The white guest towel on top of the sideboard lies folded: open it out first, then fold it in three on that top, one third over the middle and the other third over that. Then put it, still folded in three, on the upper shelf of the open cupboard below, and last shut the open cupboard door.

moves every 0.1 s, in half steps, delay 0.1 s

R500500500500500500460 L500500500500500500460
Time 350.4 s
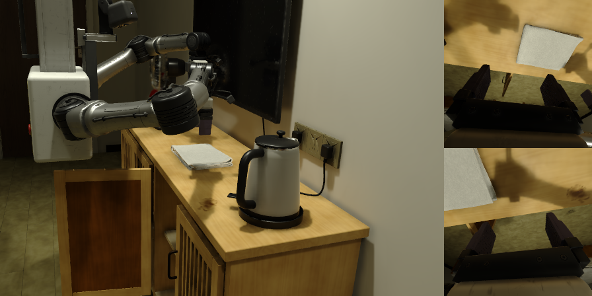C516 R486580582500600500538500407094e476547502 L478558671500600500538500408094e412526717

R502500495500496500460 L501504487500506500460
R505502485500492500460 L504510466500514500460
R509504473500486500500 L504518440500524500500
R512506465500480500500 L505524421500532500460
R515508462500478500500 L506530413500536500460
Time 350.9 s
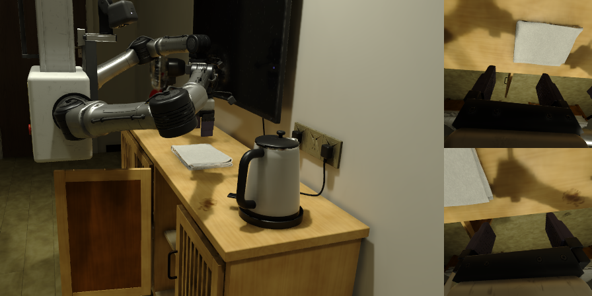C516 R488580579500600500545500411094e474548500 L479561662500600500526500404072e416526714

R515510462500478500460 L508534413500538500460e542510453
R514510464500478500460 L508534417500540500464e540510454
R513510467500478500460 L507536420500540500500e538514455
R511510468500480500460 L508538422498538501500e538520455
R512512470500482500500 L507540426500538500500
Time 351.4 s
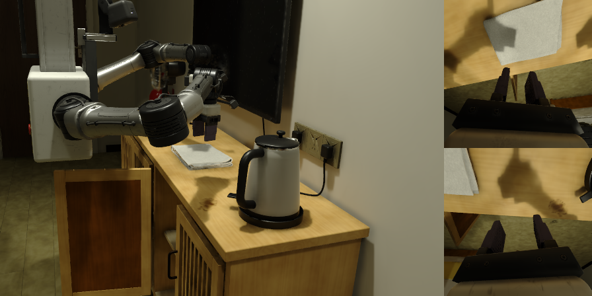C516 R491583569500600501562500422049e470552492 L480570640500600500491500400027e426529703

R510512472500484500500 L507542431500538500500
R509514475498484501500 L508542434499538498500
R507514475498486501500 L507544437498538501500
R508514477499488498500 L507546441500538500500
R507516480499488498500 L508548445500538500500
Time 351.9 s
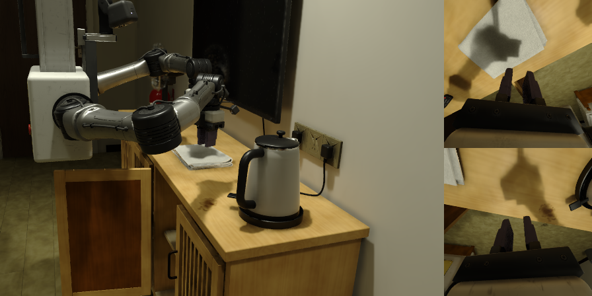C516 R494586562499600500573500431023e466555487 L482581622499600500457500410022e435537690

R506516483500490500500 L510548449499538498500e522526459
R505516485500492500500 L509550453500540500500e518524463
R506516489500492500500 L508552456500540500500e519532462
R505518491500494500500 L510552460500538500500e518536465
R503518492500496500500 L509552464500538500500
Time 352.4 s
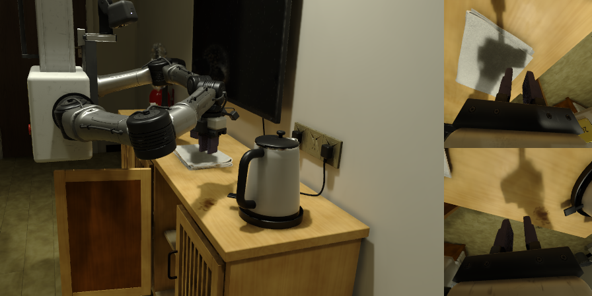C516 R495590558500600500578500438023e464558484 L484594609500600500428500430022e441544680

R500518496 L511554468500538500500
R499518498 L510556470499538498500
R500518500 L508550477499534498500
R500516500 L506542487500528500500
L503526492500518500500
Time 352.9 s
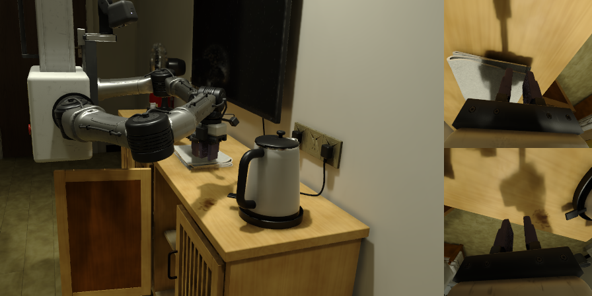C516 R496595557500600500579500439023e463560483 L487608602500600500410500457022e445554672

R500504500 L501510497
L500502500
hold
hold
L504506499
L506518498
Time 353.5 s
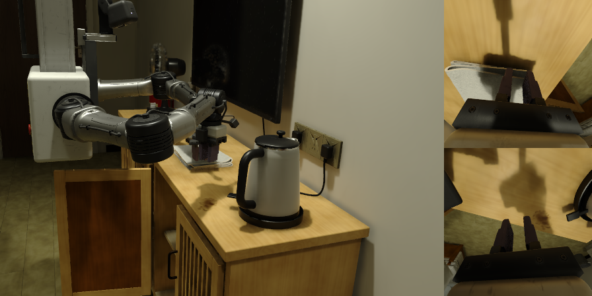C516 R496596557500600500579500439023e463560483 L487611601500600500407500462022e445557671

L506526498
L501528502
L499522503e501508502
Le500498500
hold
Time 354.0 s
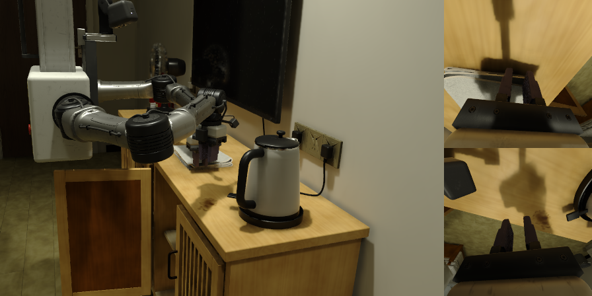C516 R496596557500600500579500439023e463560483 L488616601500600500407500462022e446560670

R500500500
hold
L500502500
L500504500
hold
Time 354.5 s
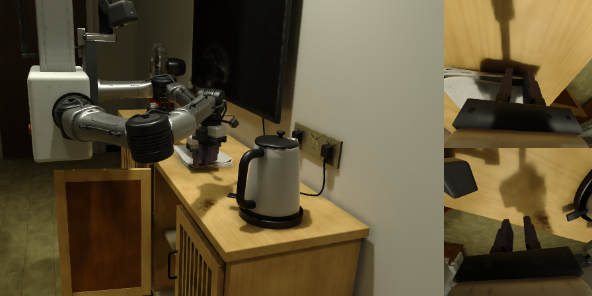C516 R496596557500600500579500439023e463560483 L488617601500600500407500462022e446560670

L500502500
L500504500
L500506500
L500506500
L500506500
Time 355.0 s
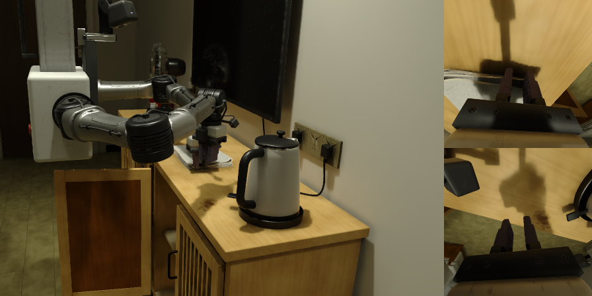C516 R496596557500600500579500439023e463560483 L488618601500600500407500462022e446560670

L500506500
L500506500
L500506500
hold
hold
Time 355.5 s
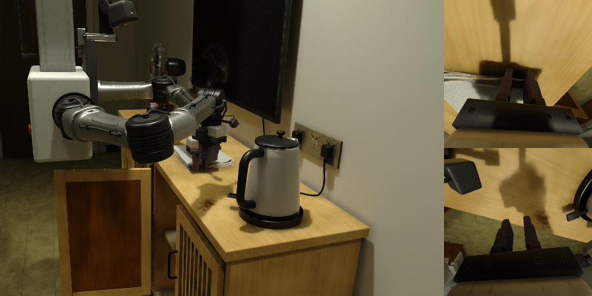C516 R496596557500600500579500439023e463560483 L488619601500600500407500462022e446561670

L500500500500500500492
hold
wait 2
L500502500500500500494
hold
L498502501500500500497
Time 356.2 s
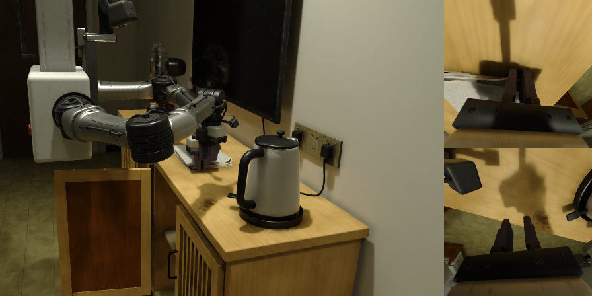C516 R496596557500600500579500439023e463560483 L488619601500600500407500462007e446561670

hold
L500502500500500500497
L500502500
hold
hold
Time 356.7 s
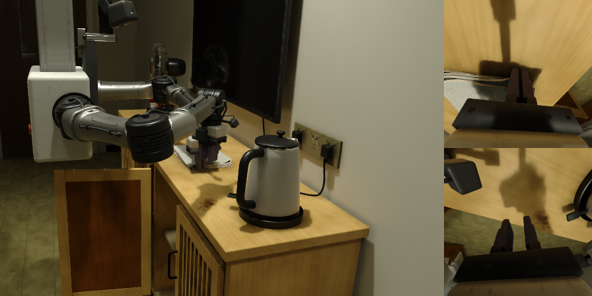C516 R496596557500600500579500439023e463560483 L488619601500600501407500462003e446561670

R502500499500498500505 L499486503
R502502499500494500500 L498466505
R504502500500492500500 L496446510
R503502501500488500500 L492434518498500501500
R501502504500484500500 L487420531
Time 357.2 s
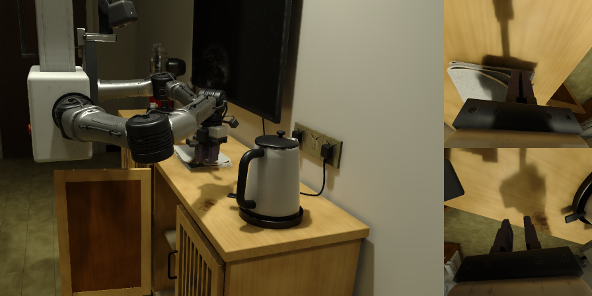C516 R496596557500600500582500442027e463560483 L487611602500600500407500462003e445558671

R499502507500482500500 L482412542e481446544
R496500510500482500500 L478410554e476442553
R493498514500480500500 L474412564e472446559
R492500518500476500500 L469420573
R491502521500476500500 L466430578
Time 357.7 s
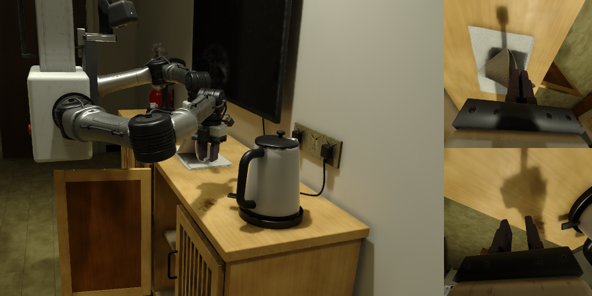C516 R495596560500600500590500457028e464560484 L482588616501600500407500462003e440545684

R489500526500474500500 L465438585
R488500530500474500500e516490517 L462446588
R486500536500474500500e517486521 L462452593
R483500539500474500500 L460458595e442480577
R480500542501472502500 L459468598
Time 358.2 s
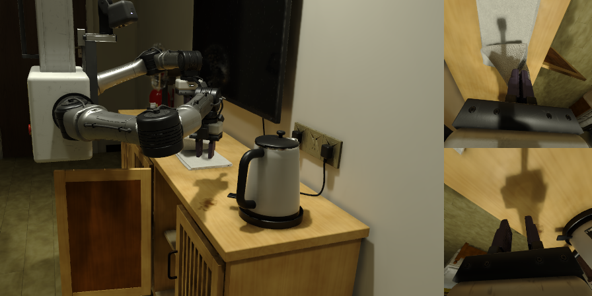C516 R492597567500600500598499480028e468558489 L472573639500600499407500462003e429537704

R480500547501472502500 L458478601
R478504552500472500500 L456496601498498501500
R476506559500470500500 L456506601495498498500
R474512564500470500500 L458518601490500496500e418532580
R472518569500472500500 L459524598487500494500e409540579
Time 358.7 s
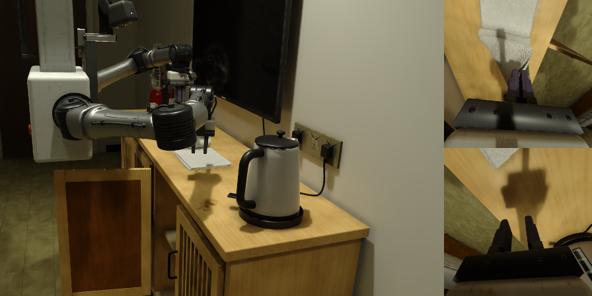C516 R487597581500600500600500506028e475557499 L461570665502600497408500462003e411539726

R472522569500474500500 L460532594485500495500e406546572
R471526568500474500500 L461538591483500494500e403550564
R474526560500478500500 L463544586483500494500e405548553
R478526552502482499500 L465550581484500493500
R481530544503486501500 L469560573487500494500
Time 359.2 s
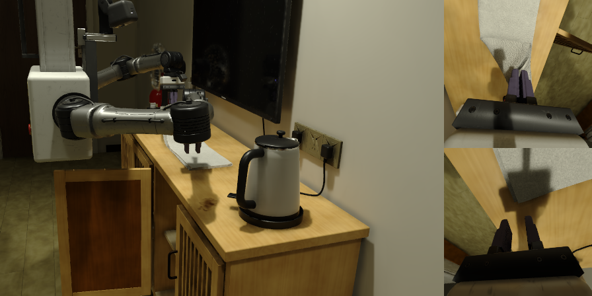C516 R480604598500600499596500528028e484557515 L451580689507598482407500462003e387551744

R483530539501488502500 L472568565487500494500
R487530533500490500500 L475576557487500494500
R490530528500492500500 L479580551488500496500
R491526521 L483570539490498497500
R494520513500498500500 L489554526492498497500
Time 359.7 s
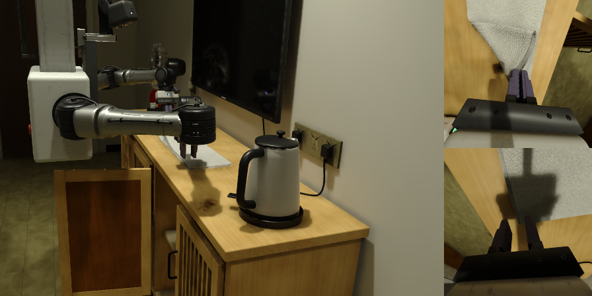C516 R476611607500600500593500537028e488561526 L445597704511595471407500462003e367564751

R499510507 L494530513
hold
hold
R500500500
hold
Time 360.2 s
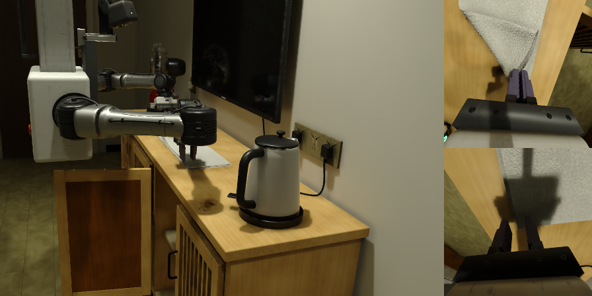C516 R475613609500600500593500538028e489563528 L444604707513594468408500461003e362567752

R500502500
R503514497
R505528496
R503532497
R501524497
R500514500
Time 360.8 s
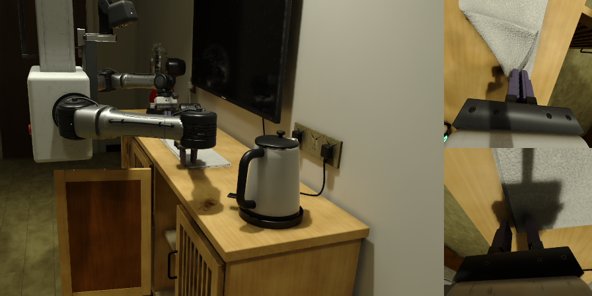C516 R476618608500600500593500538028e489565528 L444604707513594468408500461003e362567752

hold
R500502500
R500500500500500500492
hold
hold
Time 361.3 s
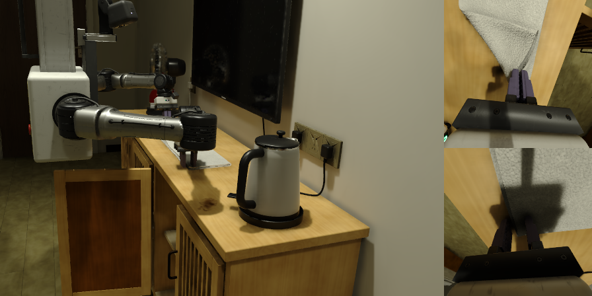C516 R476619608500600500593500538027e489566528 L444604707513594468408500461003e362567752

R500502500500500500492
R499502498500500500492
R497502499500500500493
R497502499500500500495
hold
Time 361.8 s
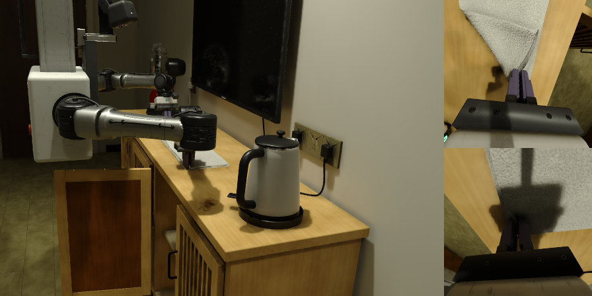C516 R476619608500600500593499538005e489566528 L444604707513594468408500461003e362567752

R500502500500500500497
hold
hold
hold
R507480501 L504488499501500497500
R517456500501500497500 L509472496
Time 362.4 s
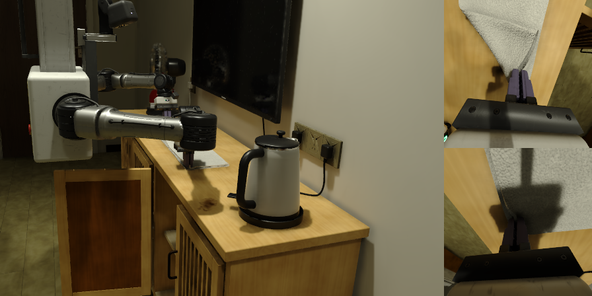C516 R476619608500600500593500538003e489566528 L444604707513594468408500461003e362567752

R530430499502500495500e496458489 L515456494502498495500
R537414500503500492500e494448490 L522446491503496492500
R541404501504500490500 L527438491504496490500e520474496
R545404499504500488500 L530436494504496490500e524470495
R551404497506500487500 L535432495504496490500
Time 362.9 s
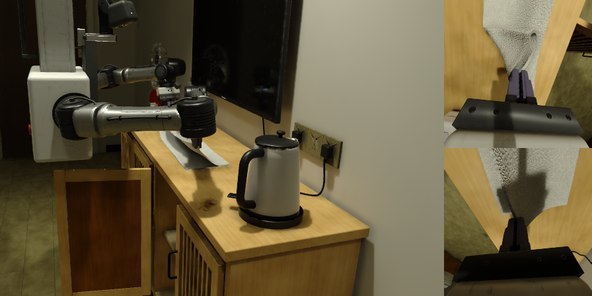C516 R484599608507600503592493538003e487556525 L449591705520594471409507460003e365563751

R554404496506500487500 L541428494504496488500
R557404492507500484500 L545426495506494487500
R559404492506500483500 L551426497507494484500
R560406493506500483500e487456494 L554426500507494484500
R561406495506500483500 L555422502507494484500
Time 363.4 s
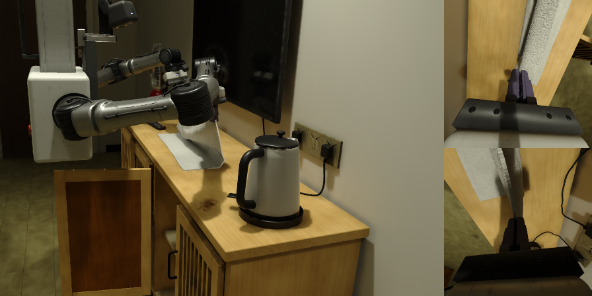C516 R499574606519598508590479537002e484546523 L461572704532592477412520456003e374556749

R558410499508500482500 L552422501507494484500
R554414500508500482500 L550426502508494482500e534464482
R552418501507500484500 L548426502508494482500e531462481
R553420503506500483500 L546424503507492484500e530460479
R553422505508500482500 L549422504507492484500
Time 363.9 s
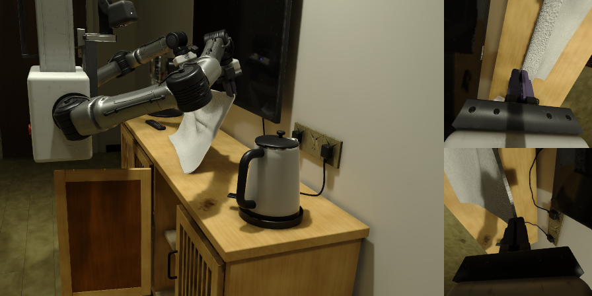C516 R514551606533593514586464536002e482536524 L474552705546587484418534453003e384546744

R553420505508500482500 L549422504508492482500
R552424505507500480500 L552422505508494482500
R550426506507500480500 L550422506508494482500
R542440507508500482500 L541434505507494484500
R531456507506500487500 L529450503506494487500
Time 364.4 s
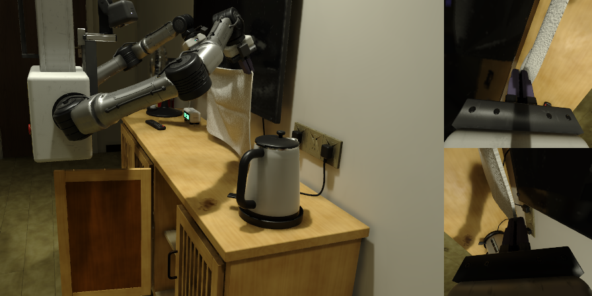C516 R527531607547586520579449533002e481530529 L487532706559580492427548451003e394537737

R516476502503502492500 L516474502
hold
R500500500 L500500500
hold
hold
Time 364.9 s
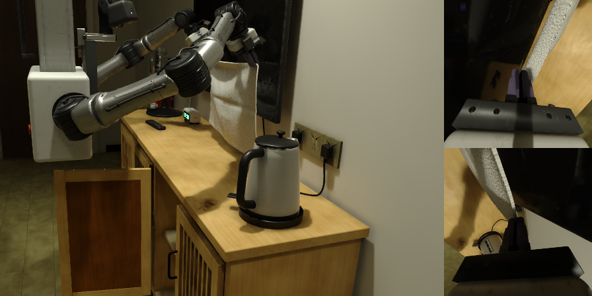C516 R530526608552583521577444531002e480528531 L490527706562578495430552451003e397534734

hold
hold
hold
hold
hold
